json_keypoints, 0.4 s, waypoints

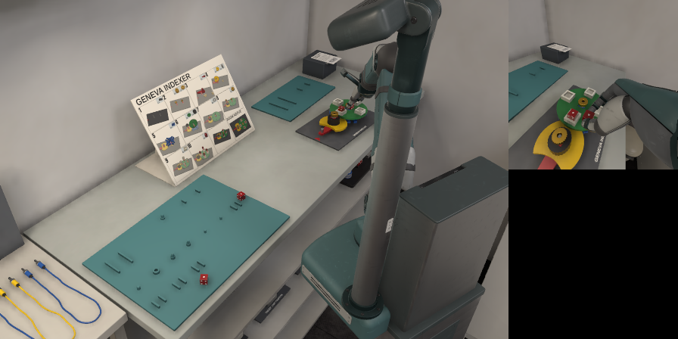R 620 -384 108, 45 18 -87, 33 -94 -2, 6, tips 15 33 124, 16 62 125, 7 45 63. Base. Camera -501 712 960, 68 -42 -60, -52 -85 -1
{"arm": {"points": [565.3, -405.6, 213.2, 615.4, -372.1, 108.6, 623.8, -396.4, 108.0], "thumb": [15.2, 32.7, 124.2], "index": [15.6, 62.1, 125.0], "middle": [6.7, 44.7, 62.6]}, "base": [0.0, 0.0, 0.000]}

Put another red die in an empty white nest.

{"arm": {"points": [568.7, -458.1, 197.3, 621.0, -430.3, 92.5, 626.6, -449.5, 92.1], "thumb": [16.4, 41.5, 121.9], "index": [16.7, 54.0, 122.6], "middle": [6.6, 44.7, 62.5]}, "base": [0.1, 0.0, 0.000]}
